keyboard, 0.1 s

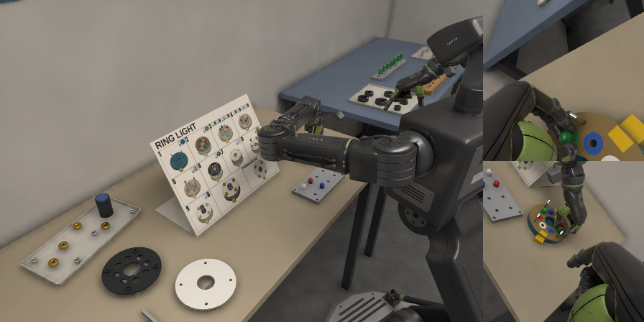R 556 575 1176, -1 100 -1, -98 -1 22, 72, tips 15 -12 123, 15 105 124, 7 44 75, -10 40 66, -21 39 60. L 273 737 1235, 0 100 1, -39 1 -92, 8, tips 15 -35 124, 24 -56 125, 6 -58 125, -10 -43 56, -22 -42 51. Base. Camera 1614, -1 55 83, 100 2 0

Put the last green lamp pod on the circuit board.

L> x8
